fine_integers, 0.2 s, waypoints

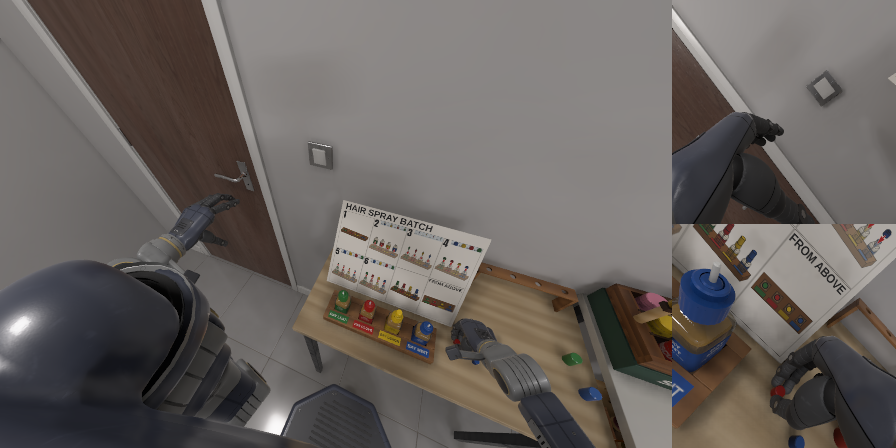R 411 -225 19, 0 0 -100, 98 18 0, 7, tips 15 36 124, 24 58 125, 7 57 125, -10 40 64, -21 39 58. L 365 452 293, 71 1 -71, -71 -1 -71, 96, tips 15 12 123, 21 -106 124, 4 -106 125, -13 -107 122, -28 -104 102. Base. Camera 105 31 733, 62 26 -74, 39 -92 0
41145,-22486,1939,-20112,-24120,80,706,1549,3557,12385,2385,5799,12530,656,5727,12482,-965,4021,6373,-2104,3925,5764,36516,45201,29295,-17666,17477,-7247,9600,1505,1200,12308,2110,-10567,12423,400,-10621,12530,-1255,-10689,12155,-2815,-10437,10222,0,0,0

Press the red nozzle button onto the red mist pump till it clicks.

41202,-21985,4339,-20082,-24199,-40,0,1621,4731,12050,2239,5092,12278,556,5077,12237,-965,4020,6087,-2030,3923,5536,36504,45184,29310,-17662,17476,-7247,9600,1505,1200,12308,2110,-10566,12424,400,-10620,12530,-1255,-10690,12154,-2815,-10437,10222,-8,-11,-1
